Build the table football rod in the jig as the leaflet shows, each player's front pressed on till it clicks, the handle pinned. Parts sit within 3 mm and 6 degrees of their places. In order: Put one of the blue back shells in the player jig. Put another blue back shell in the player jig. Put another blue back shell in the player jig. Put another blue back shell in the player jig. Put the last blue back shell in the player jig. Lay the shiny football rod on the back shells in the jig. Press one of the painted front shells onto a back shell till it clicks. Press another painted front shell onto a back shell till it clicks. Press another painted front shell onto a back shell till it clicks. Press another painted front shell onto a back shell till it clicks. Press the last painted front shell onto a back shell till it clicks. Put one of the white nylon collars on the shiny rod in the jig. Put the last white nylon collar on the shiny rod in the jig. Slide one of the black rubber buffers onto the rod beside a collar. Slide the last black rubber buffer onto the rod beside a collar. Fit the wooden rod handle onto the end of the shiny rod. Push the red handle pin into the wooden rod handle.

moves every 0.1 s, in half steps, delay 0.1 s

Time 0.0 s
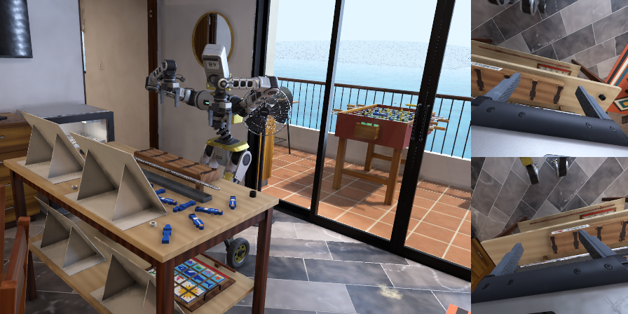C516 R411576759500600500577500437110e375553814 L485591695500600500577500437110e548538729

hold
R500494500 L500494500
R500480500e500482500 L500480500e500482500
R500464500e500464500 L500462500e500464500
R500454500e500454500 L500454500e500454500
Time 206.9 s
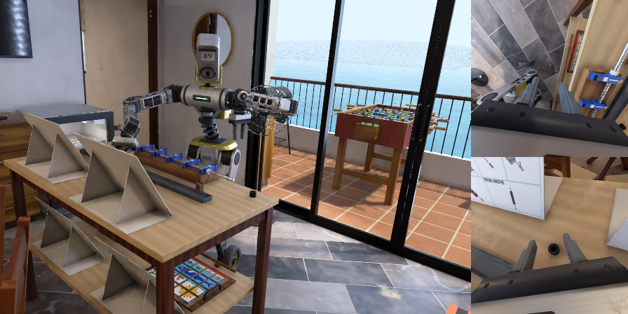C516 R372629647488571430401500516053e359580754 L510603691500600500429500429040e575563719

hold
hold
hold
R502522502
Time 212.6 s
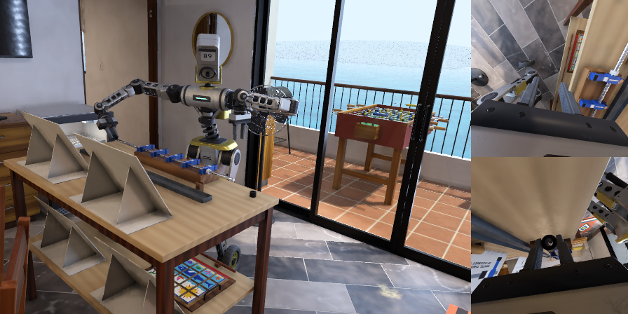C516 R329633769555570455564500577027e345562839 L510603691500600500429500429040e575564719

R515504487
R515500489
R513500491
R515500489
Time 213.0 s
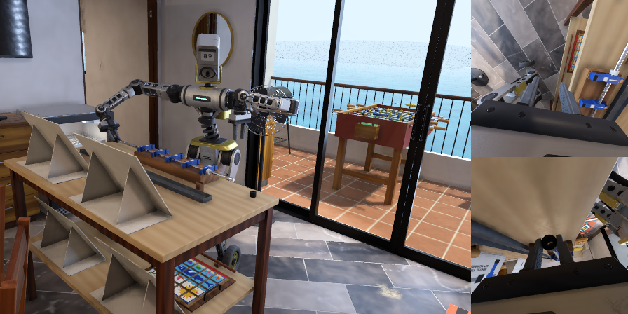C516 R331634767554571455564500577027e345562839 L510603691500600500429500429040e575564719

hold
hold
hold
R521500483
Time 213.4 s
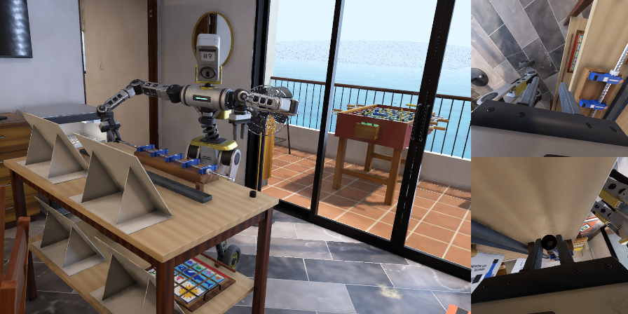C516 R333634766555571455564500577027e345562839 L510603691500600500429500429040e575564719

R542500464
R559500451
R567500444
R572502440
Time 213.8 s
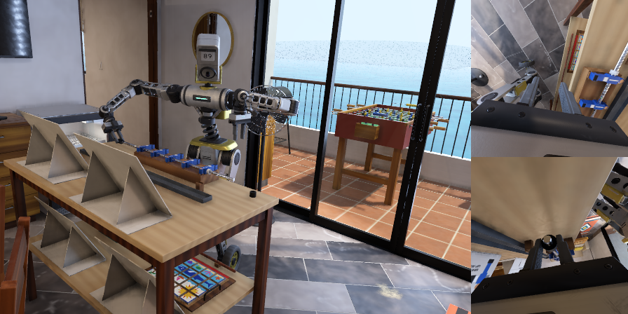C516 R341634759555571455564500577027e345562839 L510603691500600500430500429040e575564719

R571502442
R571500442
R571500442
R565502446
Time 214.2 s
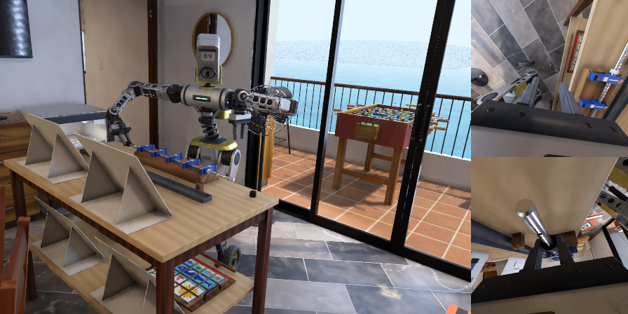C516 R358634745555571455563500577027e342566834 L510603691500600500429500429040e575564719

R557500451
R544500462
R532502472
R523500479
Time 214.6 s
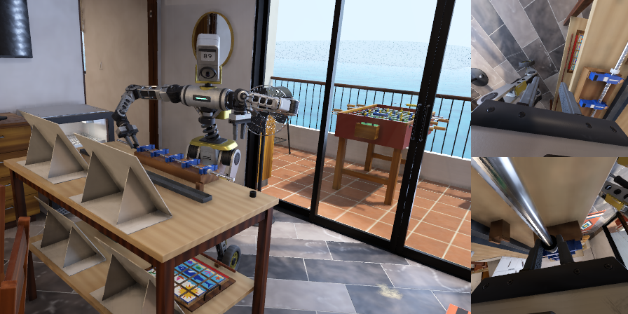C516 R368634737555571455564500577027e341570829 L510603691500600500429500429040e575564719

R521500483e495504484
R513500489e497500488
hold
hold
